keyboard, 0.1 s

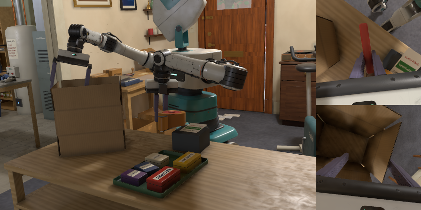R -393 274 1441, -18 93 -33, -93 -27 -26, 125. L -13 406 1410, -9 99 11, 98 7 17, 22. Base. Camera 517, -1 24 97, 100 6 0

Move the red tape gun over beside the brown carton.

L> a12 f9 w25 i1 q2 x22
